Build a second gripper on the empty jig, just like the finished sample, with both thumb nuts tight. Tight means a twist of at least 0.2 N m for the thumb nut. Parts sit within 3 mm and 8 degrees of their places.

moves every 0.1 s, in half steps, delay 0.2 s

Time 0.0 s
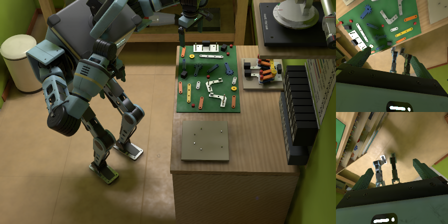C550 R427836567500600500435500424110e388816511 L510821624500600500435500424110e524801691

hold
L500502500
R500502500e497498499 Le501498502
Re496496500 Le500492504
Re493494499 Le500488506
Re491492499 L500502500e499486509
R500502500e489488500 Le499482509
Re487488501 Le499480509
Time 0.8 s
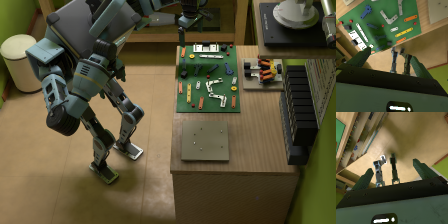C550 R427836567500600500435500424110e387816511 L510821624500600500435500424110e524800692

Re486484502 Le498476512
Re485484500 Le498476512
Re486484502 Le498478510
Re484482502 Le498476510
Re482480503 Le496474510
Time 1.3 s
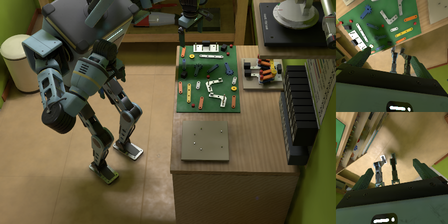C550 R427836567500600500435500424110e384812511 L510821624500600500435500424110e524794695

R500500500e484482504 Le495476509
Re486486504 L500500500e497480508
R500498500e490488502 Le496484506
Re492488501 L500498500
hold
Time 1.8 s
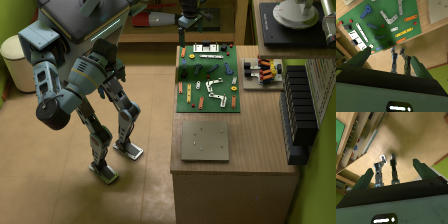C550 R427836567500600500435500424110e380807512 L510821624500600500435500424110e522788697

hold
hold
hold
hold
hold
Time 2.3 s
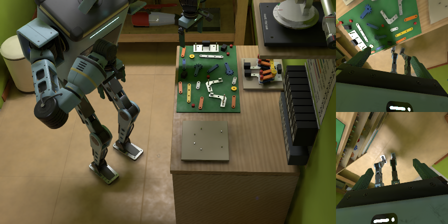C550 R427836567500600500435500424110e379806512 L510821624500600500435500424110e522786697

B501499501
B503496504
B505493508
B508489513
B511485517
B514481520
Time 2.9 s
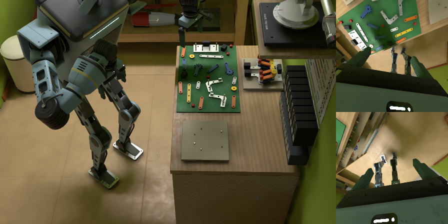C550 R427836567500600500435500424110e380805510 L510821624500600500435500424110e521786697

B516478524
B518476528
B521473531
B523471533
B524468535
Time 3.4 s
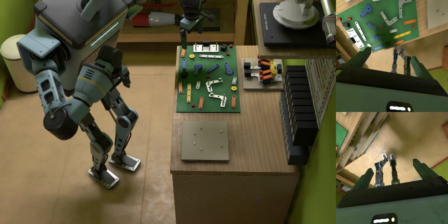C550 R434836557500600500442500418110e391805497 L511821621500600500442500418110e516786695

B525466538
B527465540
B528464541
B529464541
B529463542
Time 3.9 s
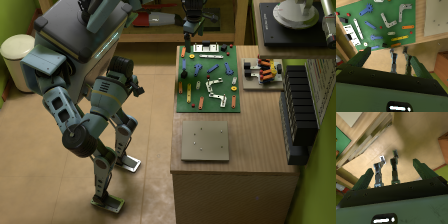C550 R446836542500600500454500411110e412805477 L513821616500600500454500411110e508786690

B529463543
B529463543
B528464541
B527464540
B526466539
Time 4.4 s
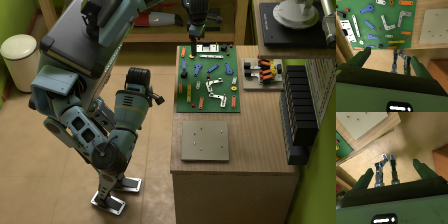C550 R462836526500600500469500405110e439805457 L517821611500600500469500405110e500786683

B525468537
B523470534
B522471532
B520474529
B517477526
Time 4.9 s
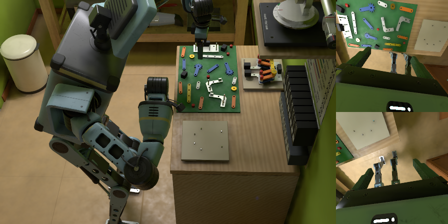C550 R477836516500600500482500402110e466805443 L521821607500600500482500402110e494786676

B514481522
B512484518
B510487514
B507490511
B504494507
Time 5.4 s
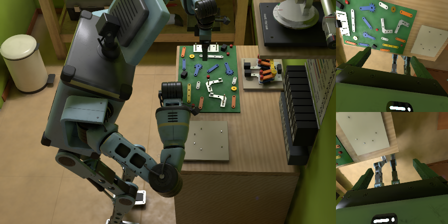C550 R491836510500600500492500400110e484805437 L524821604500600500492500400110e491786671

hold
hold
hold
hold
hold
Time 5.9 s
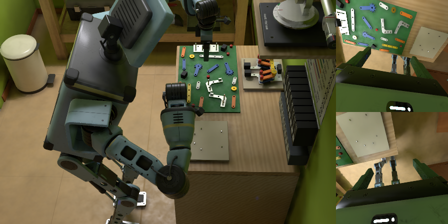C550 R493836508500600500494500400110e489805435 L525821604500600500494500400110e490786670

R498500479e481488475 L502512521500488500460
R496502454e457474449 L502526547500474500460
R493502425e424464421 L504540572500460500460
R492502404e404480414 L507550590500448500460
R492502391e388496419 L507556601500444500470
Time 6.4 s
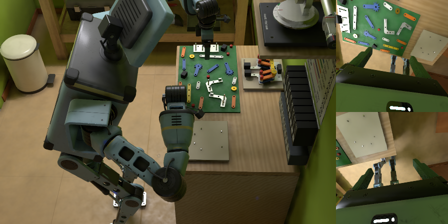C550 R493836504500600500494500400110e484803430 L525824609500600500504500400096e487788673

R489508390e381502428 L507560605500442500500
R491504389 L508558607500442500500
R491506389 L507560605500442500500
R492504391 L511556604502440499500
R492504397 L511556604502440499500
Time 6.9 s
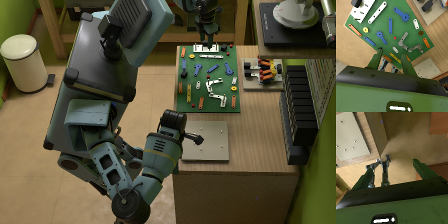C550 R491837475500600501494501400110e454800409 L527839636500600499553500415052e470795686

R493504421 L509556605500442500500
R496502448 L509556605500442500500
R500500474 L509556605502442499500
L509556600502444499500
L507560586500452500500
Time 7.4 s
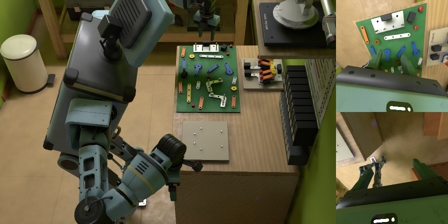C550 R489838452500600500494500400110e430799404 L529854664500600499590500457052e457800692

R500500500 L506562567500464500500
L505554537502480499500
L503542512
L500524500
hold
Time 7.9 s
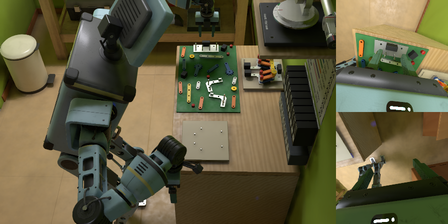C550 R489838450500600500494500400110e429799404 L531870685499600500600501495052e456803692

L500500500
hold
L500502500500498500500
L497514497
L497528497
L497536499
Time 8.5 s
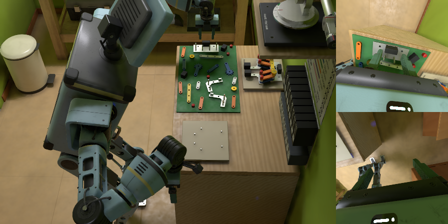C550 R489838450500600500494500400110e429799404 L531874685500600500600500495052e456804692

L500536500
L500534500e506500498
L499530498
L501516497
hold
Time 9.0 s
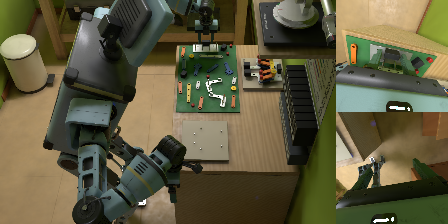C550 R489838450500600500494500400110e430799404 L530883685499600500600501496052e457805692

hold
L500500500499500498460
L500500500499500498460
L500500500500500500460
L500500500500500500490
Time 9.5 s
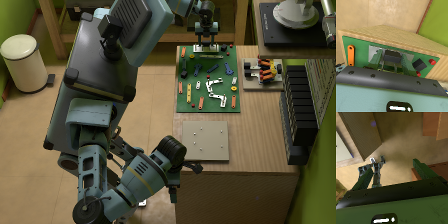C550 R489838450500600500494500400110e429799404 L531885684500600500600500495052e457805692

L500500500500500500490
L500500500500500500490
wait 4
L500474500
L500448496500502500500
L502426473500508500500
L503422445500516500500
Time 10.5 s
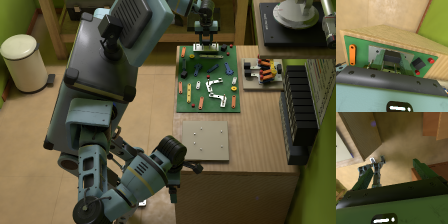C550 R489838451500600500494500400110e429799404 L531881684500600500600500495040e457805692

L506448411500526500500
L507482387501534502500
L508498378501536502500e545498483
L507498376498536501500
L505496377498538501500
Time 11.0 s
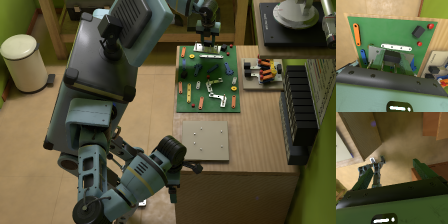C550 R489838450500600500494500400110e430799404 L532869663500600501596500473040e459803691

L505496377498538501500
L508498378498536501500
L508502378500536500500
L506502378500538500500e574500443
L505500377499538498500e572498438
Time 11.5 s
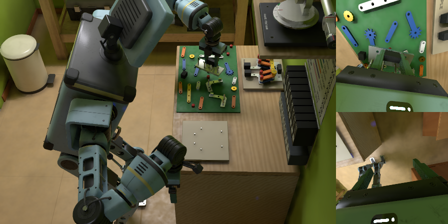C550 R489838450500600500494500400110e430799404 L534869630500600500582500442040e476804683

L508498378497536499500e570502430
L508498378498536501500e569506421
L508498378500538500500e566504414
L507500376500538500500e561504407
L507498376500536500500e554504402
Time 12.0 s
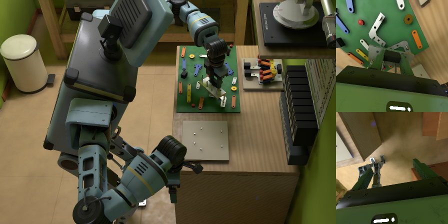C550 R489838450500600500494500400110e430799404 L536869596500600500556500417040e495805665

L504498375498536501500e548504396
L505498377498538501500e540504393
L505500377499538498500e532504389
L505498377499536498500e524502386
L505498381500536500500e513502386
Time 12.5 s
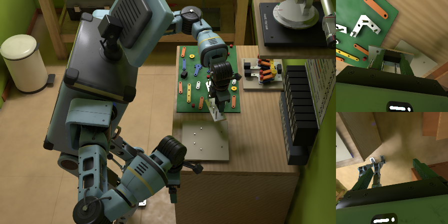C550 R489838450500600500494500400110e430799404 L538869562499600500524500403040e510806637

L506510400500530500500e504508401
L505524422497524499500
L502534458497514499500
L501532487
L500532500500500500500
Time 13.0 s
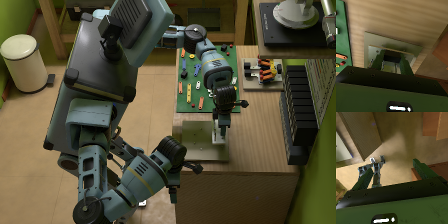C550 R489838450500600500494500400110e430799404 L539873535500600500496500400040e513809609

L499526503
L500514500
hold
hold
hold
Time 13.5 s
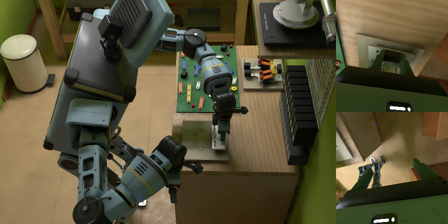C550 R489838450500600500494500400110e430799404 L539879535500600500495500400040e513813606

L501506502
L499512503
L499516503
L500514500
L500510500
hold
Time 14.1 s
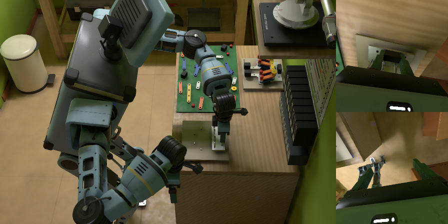C550 R489838450500600500494500400110e430799404 L539882535500600500495500400040e512814606

hold
L500504500500500500515
L500504500500500500507
hold
hold
L499484498
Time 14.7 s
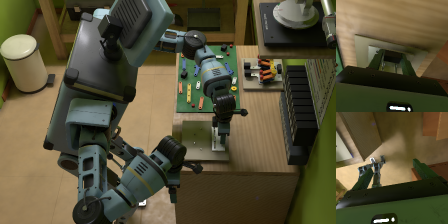C550 R489838450500600500494500400110e430799404 L539883535500600500495500400048e512815606

L499458498
L501436517500502500500
L502428551500504500500
L501442586500508500480
L501468612500510500500
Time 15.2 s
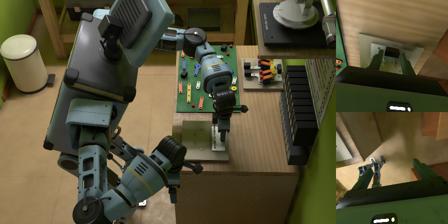C550 R489838450500600500494500400110e430799404 L539875536500600500494500400047e513810608

L500490626501510502500
L501496627501512502500
L501496627501512502500
L502494629500512500500e459486606
L501498623502510499500
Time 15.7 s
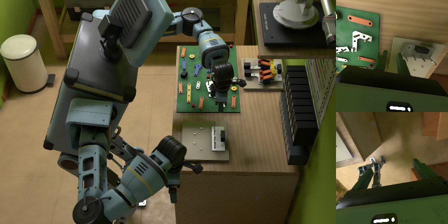C550 R489838450500600500494500400110e429799404 L539867565500600499485499401027e510805637

L500510610503510501500
L500528578501508502500
L501540539
L500534511
L501518502
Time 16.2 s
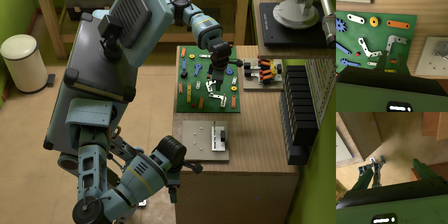C550 R489838451500600500494500400110e429799404 L539869595500600500476500403027e499805660

hold
hold
hold
L499514498
L501528497
L500534500
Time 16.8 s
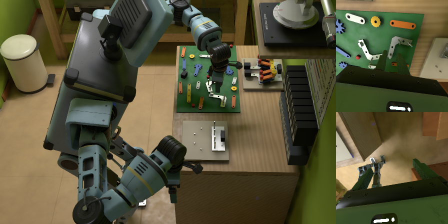C550 R489838450500600500494500400110e430799404 L539874597500600500476500403027e498807661

L500534500
L502534499
L500534500
L500532500
L500528500
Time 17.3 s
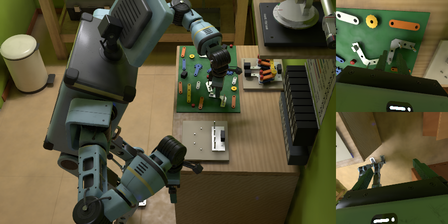C550 R489838450500600500494500400110e430799404 L539882597500600500476500403027e498811660

L500516500
hold
L500500500
L500500500500500500473
hold
hold
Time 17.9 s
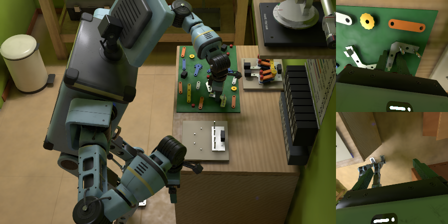C550 R489838450500600500494500400110e430799404 L539888596500600500476500403027e498814659

hold
hold
hold
L500474500
L500442500
L499408498e501452508
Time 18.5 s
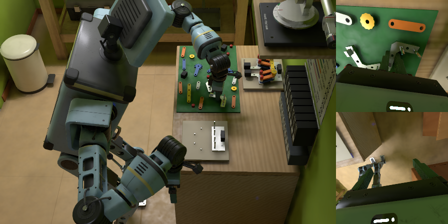C550 R489838450500600500494500400110e430799404 L539888597500600500476500403015e498814659

L494394490
L479418455500496500500
L461458417501492502500
L452488394501492502500
L449502387500492500500
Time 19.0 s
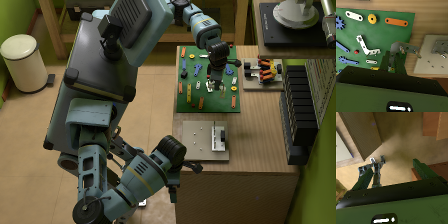C550 R489838451500600500494500400110e430799404 L536866590500600500478500402015e499804659

L444508387500490500500e538504415
L444506387500490500500e534502406
L445504384498490501500e528506402
L447506383497490499500
L448508385499492498500
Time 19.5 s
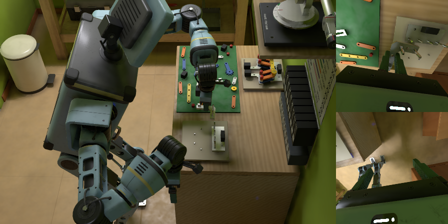C550 R489838450500600500494500400110e430799404 L522866559500600501486501401015e510804638

L450510391500492500500
L461522417498494501500
L474536448498496501500
L488538477
L497534493
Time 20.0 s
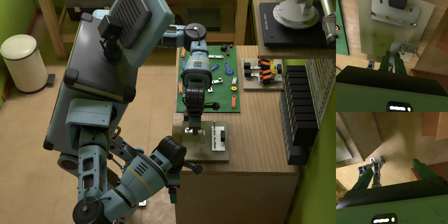C550 R489838450500600500494500400110e430799404 L509870532500600501494501400015e513808610

L502532499
L502530499
L500530500
L501526502
L501516502
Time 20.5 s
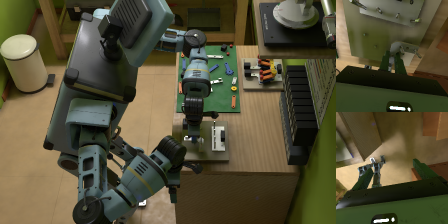C550 R489838450500600500494500400110e430799404 L509880530500600500494500400015e512813606

hold
hold
hold
L500506500
L500512500
L500518500
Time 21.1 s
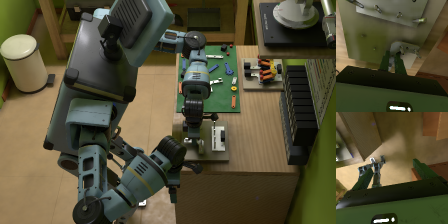C550 R489838450500600500494500400110e430799404 L509883530500600500494500400015e512816606

L500516500499498498500
L500510500
L500504500500500500500
L500502500
hold
L500502500500500500514
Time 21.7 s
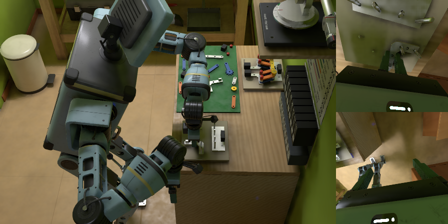C550 R489838450500600500494500400110e430799404 L509886530500600500495500400015e512817606

L500502500500500500507
hold
hold
L500496500
L498476501
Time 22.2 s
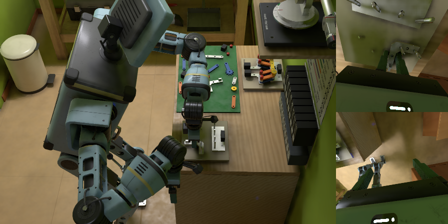C550 R489838450500600500494500400110e430799404 L509886530500600500495500400022e512818606

L500450504
L508426518
L515418541500498500505
L525446576500494500500
L532482604501492502500
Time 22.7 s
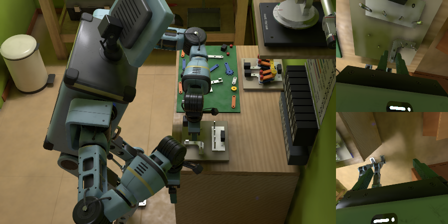C550 R489838450500600500494500400110e430799404 L510874533501600500495500400022e513812609

L537500615501492502500
L539502614500492500500e480488608
L539502614500490500500
L539502616502490499500
L539502616502492499500
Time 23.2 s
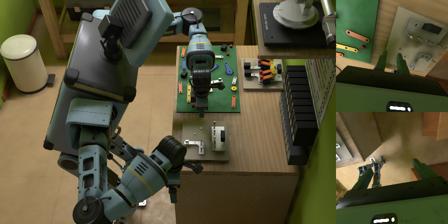C550 R489838450500600500494500400110e430799404 L519870561500600499503499400027e511807635

L537502615501492502500
L537502615501492502500
L535502615502492499500
L535502615502492499500e449488565
L534504614500492500500
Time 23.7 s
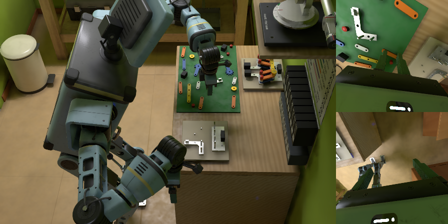C550 R489838450500600500494500400110e430799404 L529870593500600500511500401027e499806661

L532514599500492500500
R500500500 L527526580500492500500
L515534548
L506538519
L502524504
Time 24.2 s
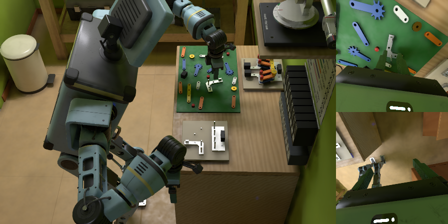C550 R489838450500600500494500400110e429799404 L537874619500600499518499402027e486805675

L500508500
hold
hold
L502512499
L502526499
L501532502
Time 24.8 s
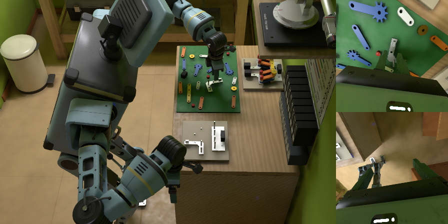C550 R489838450500600500494500400110e430799404 L537878620500600500518500402027e485807675

L501530502
L502528499
L500526500
L500514500
hold
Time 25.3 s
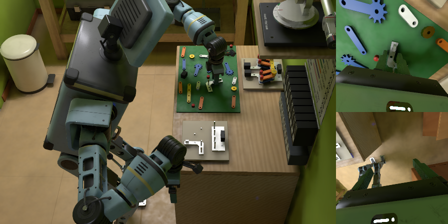C550 R489838450500600500494500400110e430799404 L538886620500600500518500402027e486811674

hold
L500500500500500500473
hold
hold
hold
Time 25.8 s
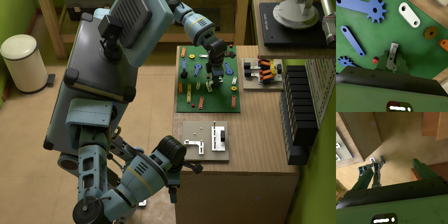C550 R489838450500600500494500400110e430799404 L538888620500600500518500402025e486811674

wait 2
L500476500500498500500
L500450494500492500500e500474504
L488440466500464500500
L474448437501434502500
L470464423501420502500
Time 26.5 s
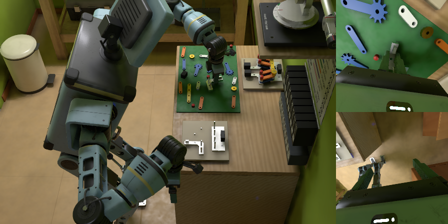C550 R489838451500600500494500400110e430799404 L538883620500600500520500402015e486809674

L470480422500416500500
L470488422500414500500e534500462
L470488422500414500500
L470486422500414500500
L467488421498414501500
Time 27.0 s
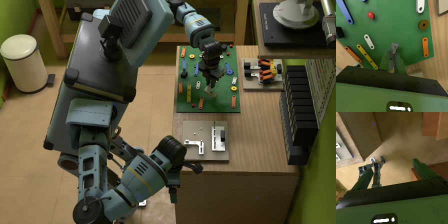C550 R489838450500600500494500400110e430799404 L530874601500600500580500440015e493807667

L469486420498414501500
L469486420500412500500e536502440
L470486417500410500500e536500435
L467486416500410500500
L467484416500410500500
